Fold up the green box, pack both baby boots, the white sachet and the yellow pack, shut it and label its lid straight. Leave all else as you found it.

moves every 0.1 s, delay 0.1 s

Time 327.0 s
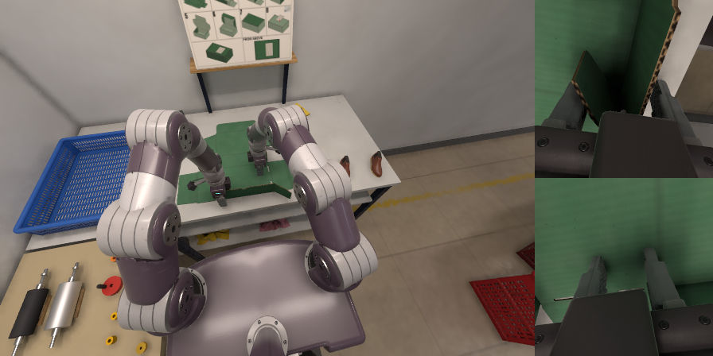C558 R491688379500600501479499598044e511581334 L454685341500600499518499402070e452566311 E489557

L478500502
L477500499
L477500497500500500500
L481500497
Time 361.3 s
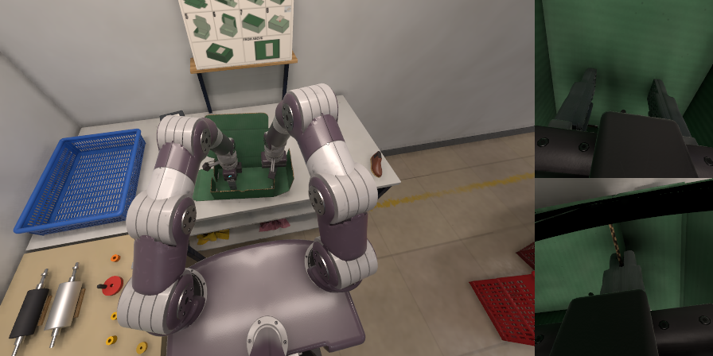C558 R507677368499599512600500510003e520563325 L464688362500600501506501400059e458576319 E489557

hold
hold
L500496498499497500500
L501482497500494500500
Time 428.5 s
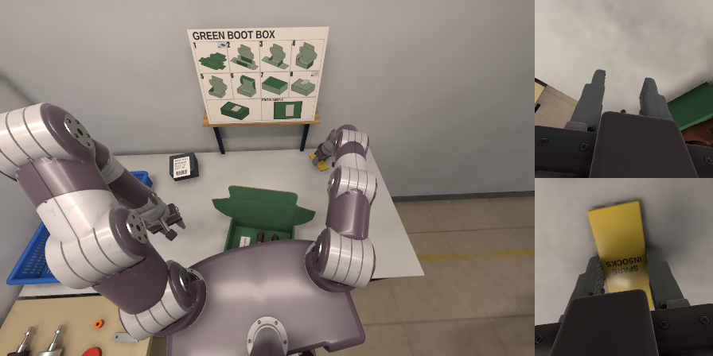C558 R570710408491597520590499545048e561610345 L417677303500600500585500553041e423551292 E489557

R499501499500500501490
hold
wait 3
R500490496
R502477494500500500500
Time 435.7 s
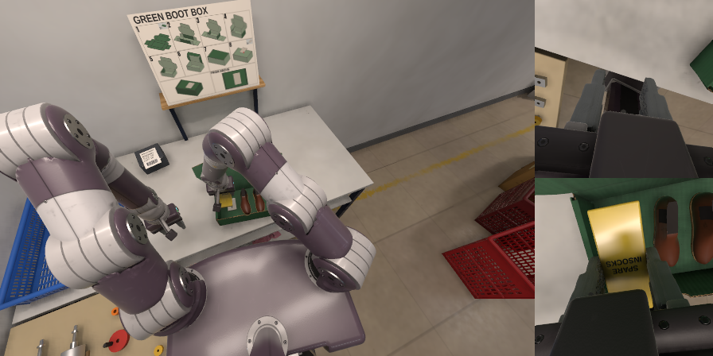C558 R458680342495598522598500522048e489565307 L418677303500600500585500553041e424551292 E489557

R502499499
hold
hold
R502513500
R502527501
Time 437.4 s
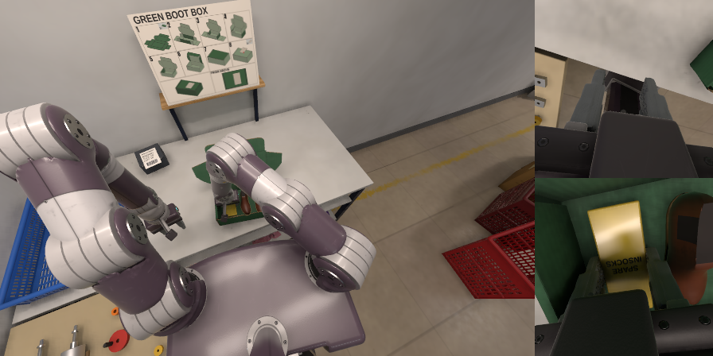C558 R458708343496597522598500522048e481587314 L418677303500600500585500553041e424551292 E489557

R502500499500500500500
hold
hold
hold
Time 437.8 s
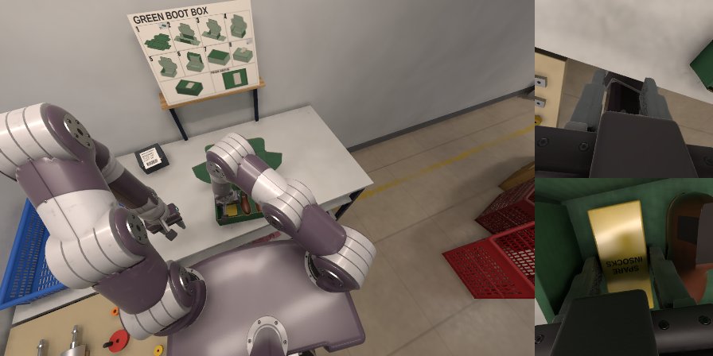C558 R459708343495597522598500522056e481587314 L418677303500600500585500553041e424551292 E489557

R501492499
R501480500
R502469500501499502500
R503464499503496505500
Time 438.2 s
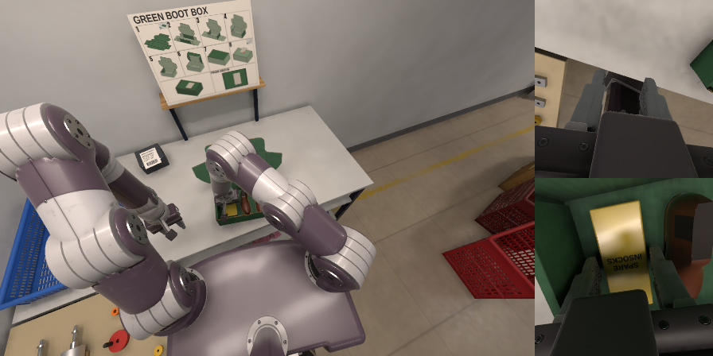C558 R458704343495597522598500522056e482584314 L418677303500600500585500553041e424551292 E489557

R504465497505494508500
R505475496505494509500
R506484495505494509500e528494484 Le500500501
R506488495505494508500e531500481 Le500500502
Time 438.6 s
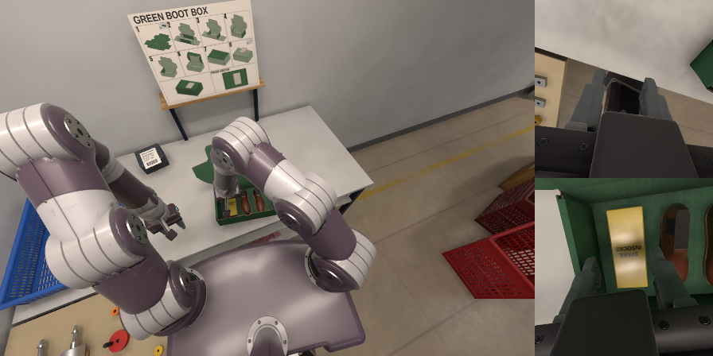C558 R459691343483595527595508529056e490572309 L418677303500600500585500553041e424551292 E489557

R506489495504494508500e534504478 Le499500502
R506489495504493508500 L502500499500500500491
R510484494508487504500 L509501504502502501500
R515478494512480499500 L519503512504505502500
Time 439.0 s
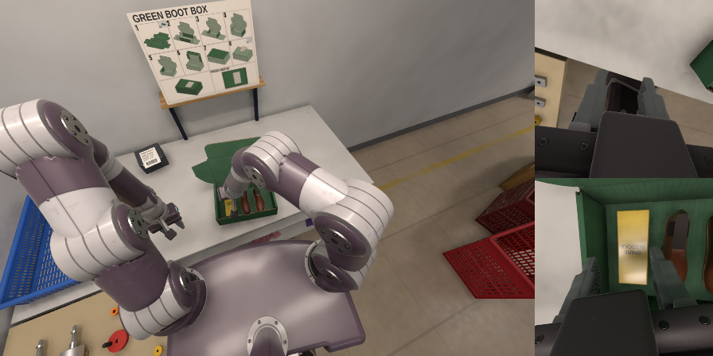C558 R460684342469590531591518539056e506573300 L418676303500600500585500553032e424550292 E489557

R517475495513475495500 L530506520507509503500
R517475495512473492500 L539509526509512503500
R516472496507473487500 L544511529510514504500
R516468498501475482500 L545511529511514504500
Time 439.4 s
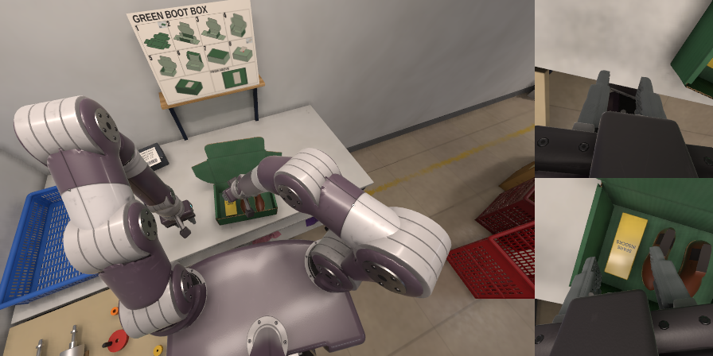C558 R466674340462585535573504569056e519571290 L429679312497600508591499542032e433553299 E489557

R516466499497476480500 L541513529510513503500
R517464500496475478538 L536516528509512502500
R517459505499475479500 L525522521506508501500
R516453512504475481500 L512527513
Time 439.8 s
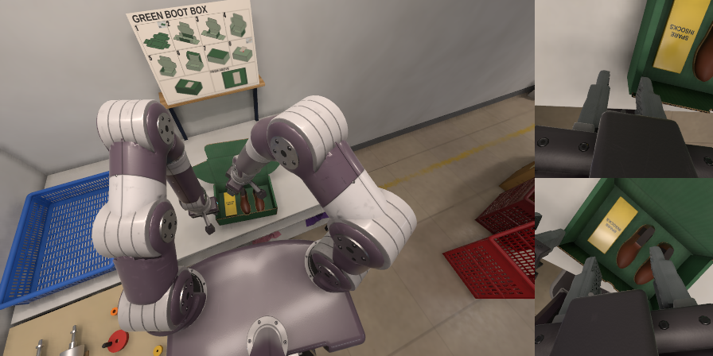C558 R471659340474594523542489590058e515549296 L446686324494597522597501525032e449560308 E489557

R513449517506474483500 L503526508502501499500
R510448521507474484500 L499523506
R504457529506477487500 L499515503
R499468538506482490500 L500505501500500500468
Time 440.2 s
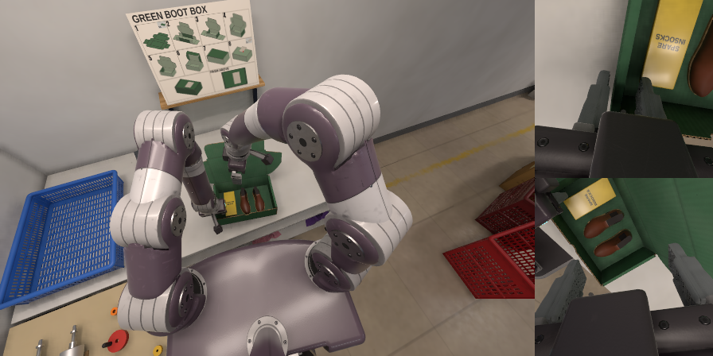C558 R476638348489596525502475597094e520541292 L448696329495597525598500522032e451571316 E489557

R496481537505487494500 L500500500
R495491529503492497500
R497497516
R499500505
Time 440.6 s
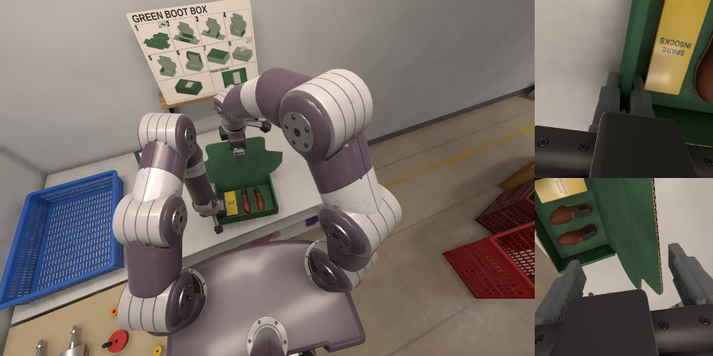C558 R475629362493595529480470593094e518543297 L449698329495597525598500522013e451573316 E489557

R500500499501500500500
R500500498
hold
hold
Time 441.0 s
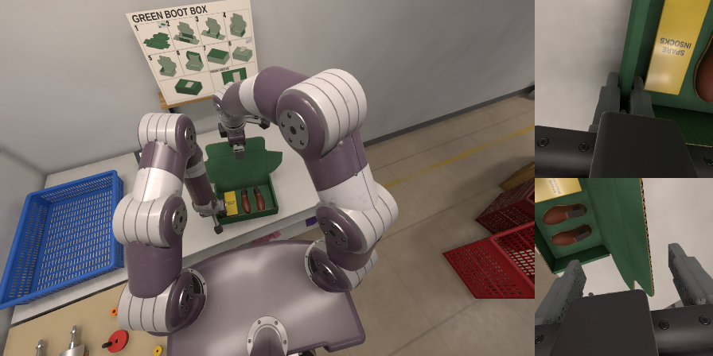C558 R475629364493595530480469593094e518543298 L448698329495597525598500522013e451573316 E489557

hold
hold
R500500498 L501499499
hold
hold
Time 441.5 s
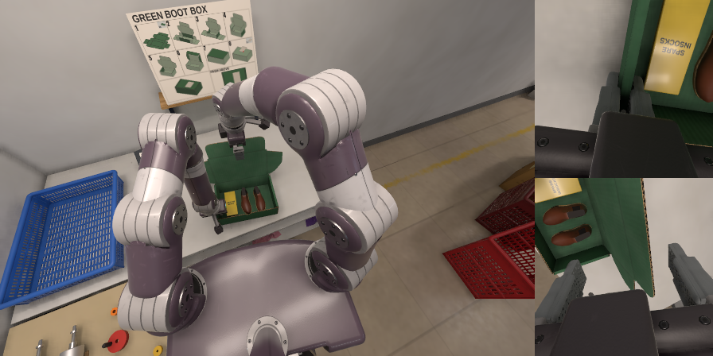C558 R475629364493595530480469593094e518543298 L449698329495597525598500522013e451573316 E489557

hold
R500508502
R499518506
R499528510500499500500 L500499499
R499533512
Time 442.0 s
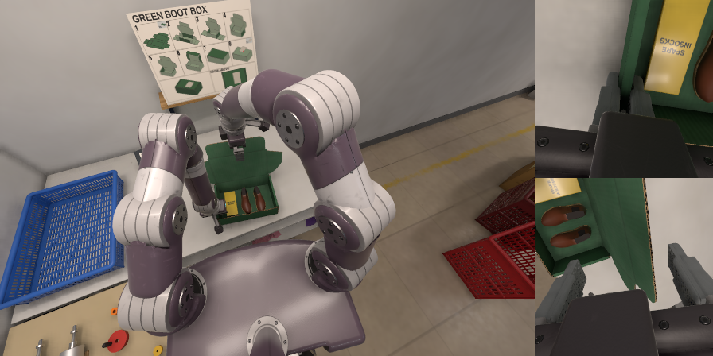C558 R474633365493595530480469593094e516545300 L449698329495597525598500522013e451573317 E489557

R499535513
R499533512501500500476
R499527509
R500519506502499501460
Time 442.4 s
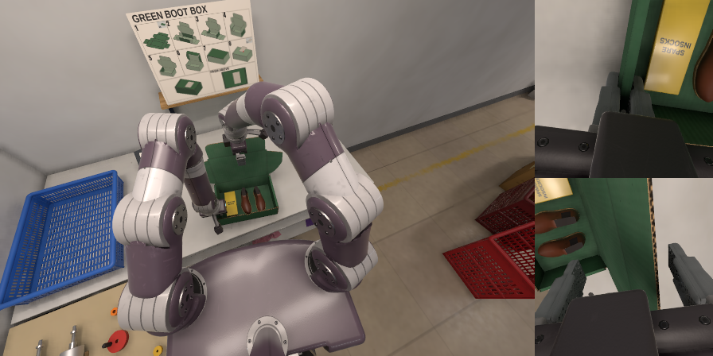C558 R474647371494595530479470593093e511552308 L449698328495597525598500522013e451573316 E489557

R501509504508500502460
R502502502515500503460
R501498500519500504490
R499497501518500505492
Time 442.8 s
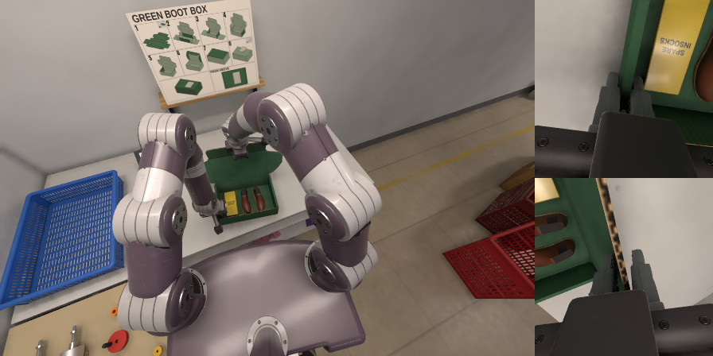C558 R474653373492592539479460589016e511554308 L449698329495597525598500522013e452573316 E489557

R499499500512500503478
R499498501
hold
R500498501500500500540
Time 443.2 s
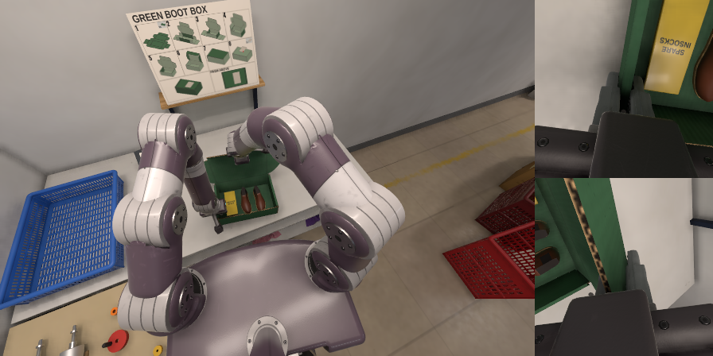C558 R473653373487584554481445581010e512556303 L448698329495597525597500522014e451573317 E489557

R501498501494500498540
R502499500487501497540
R501500499483501496540
R499500499482500497536
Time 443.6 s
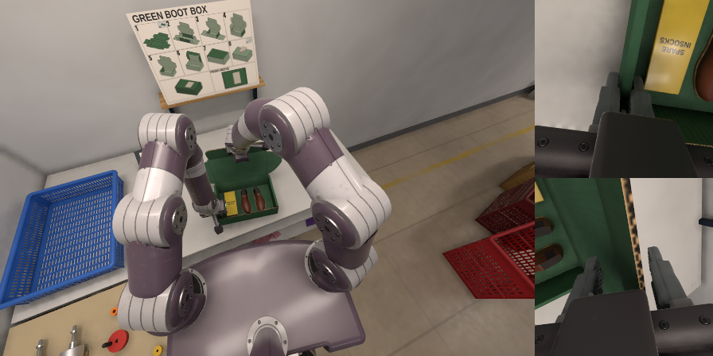C558 R474653373490589545480453586058e511554307 L449698329495597525598500522014e451573317 E489557

R497497506486499498500
R495494515491499499500
R495494519494499499500
R496497517495500499500
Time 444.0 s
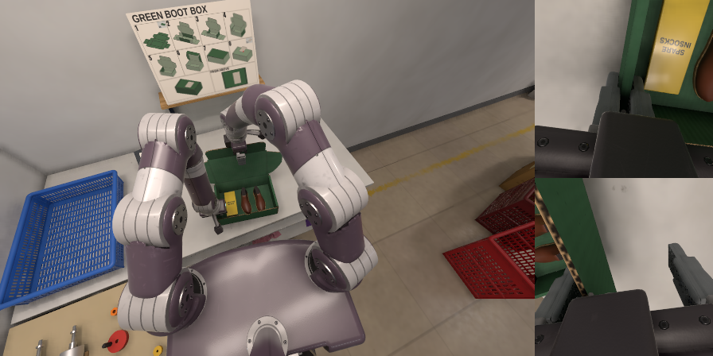C558 R473652376494596526478473594094e509556314 L449698328495597525598500522014e451573316 E489557

R499502507
R501507496502500500500
R504511486503500501500
R505514481503500501500
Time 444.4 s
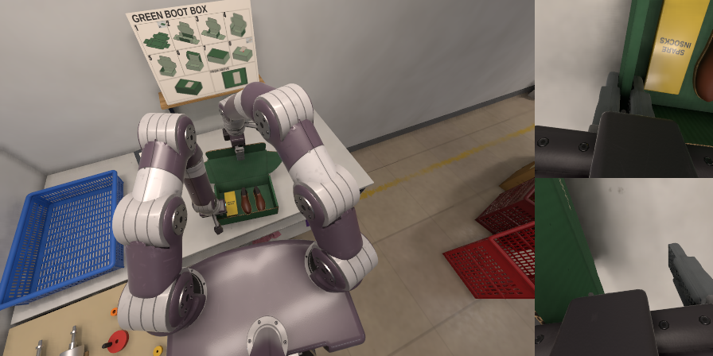C558 R472652380495597523477477595094e508560317 L449698328495597525598500522014e452573316 E489557

R505515484505500501500
R504515488507500502500
R504515491509500502500
R503515494510500502500
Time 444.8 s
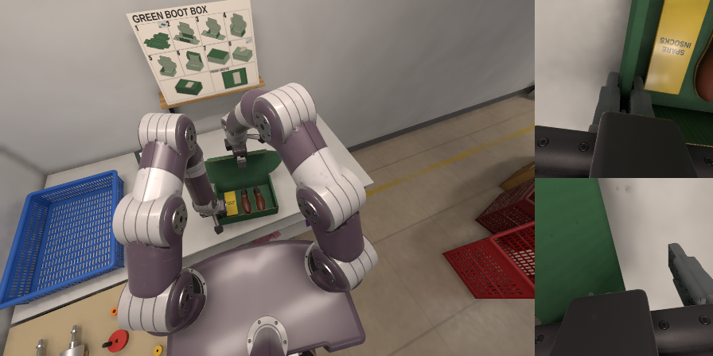C558 R473657374494596528478471593094e508558314 L449698329495597525598500522014e451573317 E489557

R502515496510500502500
R501515498510500503500
R500514501510499503500
R500515502510499502500
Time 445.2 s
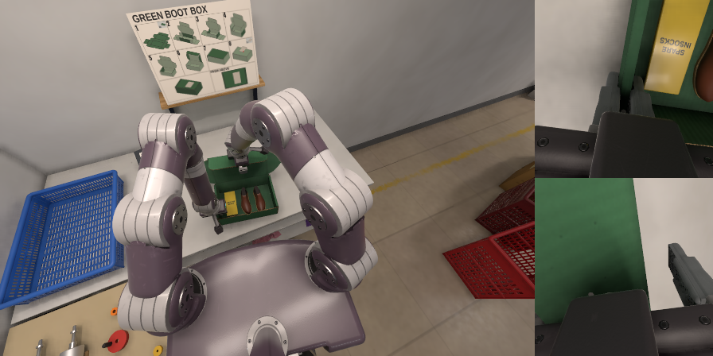C558 R474663373491591541480458589094e507559312 L449698329495597525598500522013e452573316 E489557

R499515504508499502500
R499514505506500502500
R499513507505500501500
R499511506
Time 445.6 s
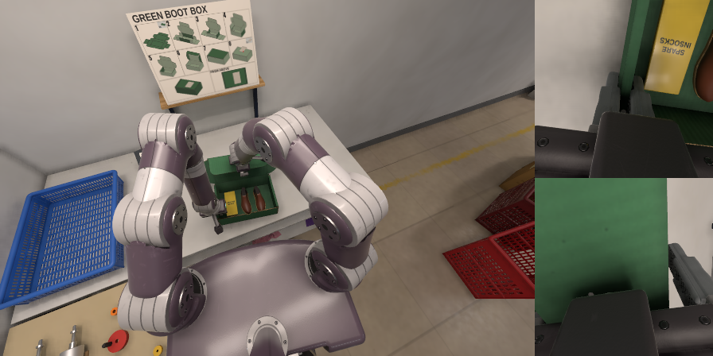C558 R473670374488586550481448583094e508567310 L449698329495597525598500522014e451573317 E489557

R499506504502499501500
R500500500
R502490493498500499500
R503479488495500498500
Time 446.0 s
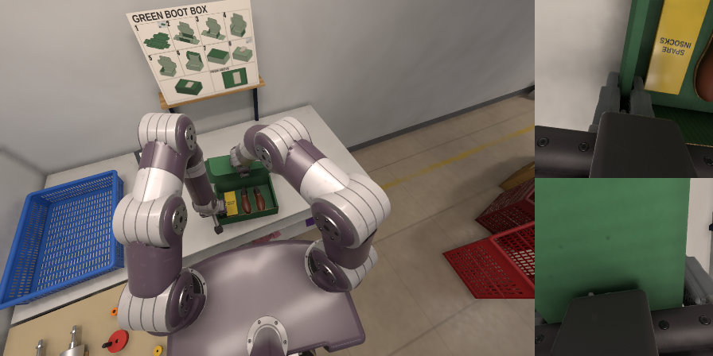C558 R473673376487584552481446582094e508571310 L449698329495597525598500522014e452573316 E489557

R503473487492500498500
R503470489489500498500
R503469492486500497500
R501470494485500497500
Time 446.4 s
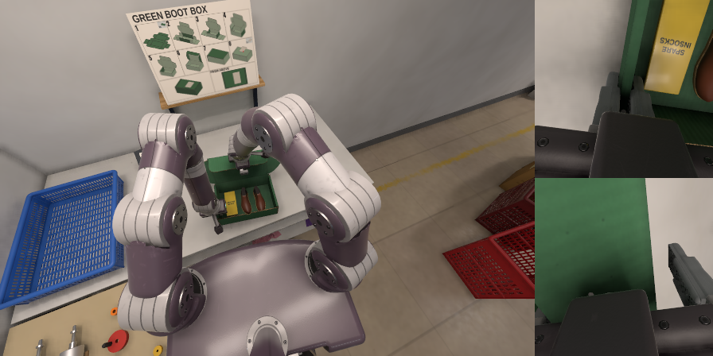C558 R474662372490590543479456587094e508558311 L449698329495597525598500522014e451573317 E489557

R499480495490499498500
R499491496496499500500
hold
hold
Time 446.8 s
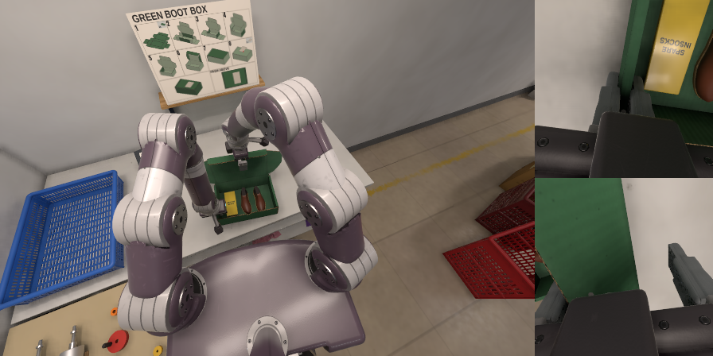C558 R474654370493595530478469592094e509553311 L449698328495597525598500522013e451573316 E489557

hold
hold
R500499499
R500498499
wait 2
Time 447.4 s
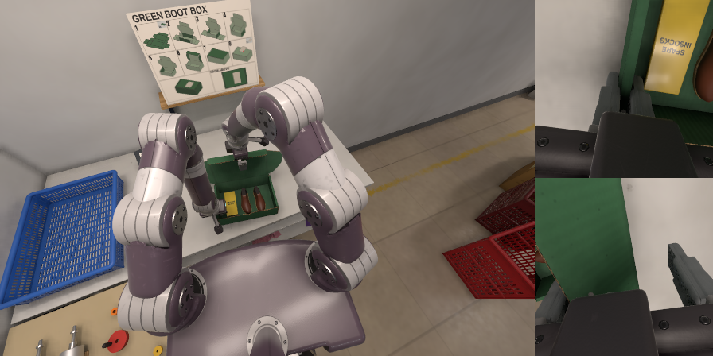C558 R474654370493595530478469592094e509553311 L449698328495597525598500522013e451573316 E489557

hold
R511498503499500501500 L501498499501500500517
R524497507498500502500
R538495512498499503500
R547494514497499503500 L501497499
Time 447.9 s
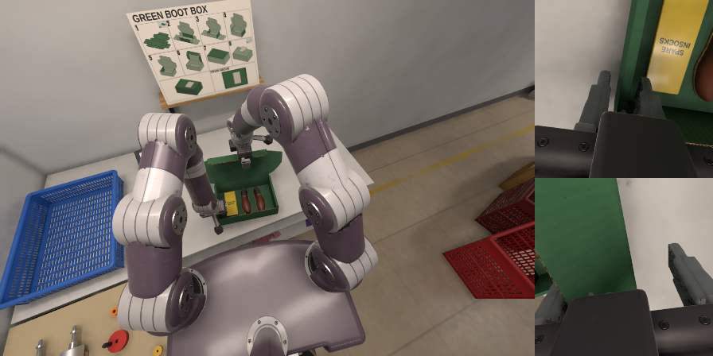C558 R479653372491595529478470593094e513552312 L449698328495597526598499522030e452573316 E489557

R552493516497499503500 L501486496
R550493516496499504460 L501474493499501501500
R544494513493498507460 L500462491498505501500
R535495509489497509460 L498455493497509501500
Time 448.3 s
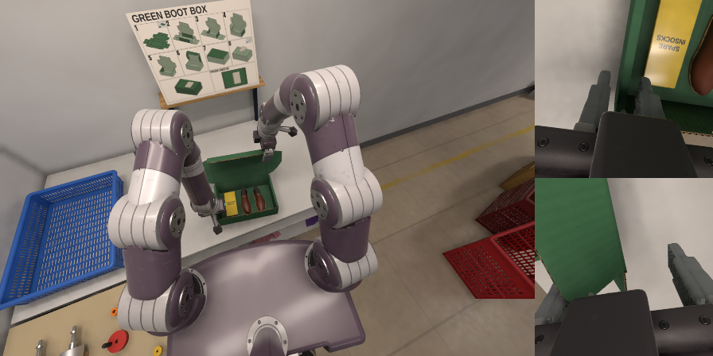C558 R499651379486596524478473594080e525550315 L449692327495597525598500521030e452567313 E489557

R521496504487497511478 L493459500494517501500
R509497500487498511500 L490467506491524501500
R502498499491498508500 L489475508492523501500
R501499499494499505500 L489482506494517502500
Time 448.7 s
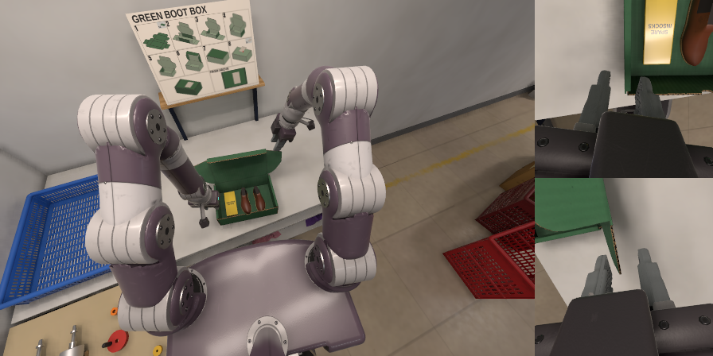C558 R509650382471595506478487597032e533554322 L446676327498598519600502499030e447551300 E489557

R501499498497500503500 L491486503495514502500
R501498498497499502500 L492485502495514501500
L491480506494518501500
R500499499499500501500 L488475511494524502500
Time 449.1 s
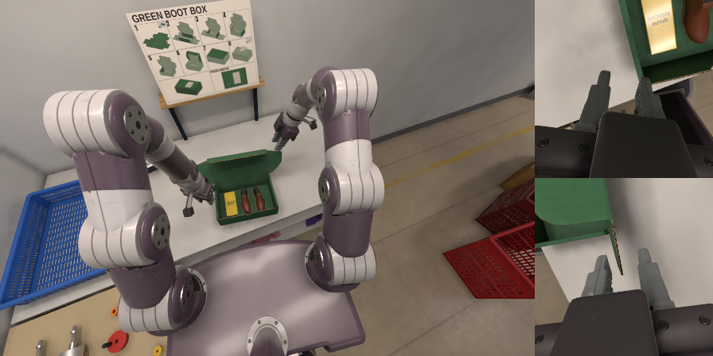C558 R510649381466594499477492597032e535556325 L443669329500599511597503475030e445547296 E489557

L486473517496529502500
L487473521499531501500
L489475524502532500500
L490476525503532499504
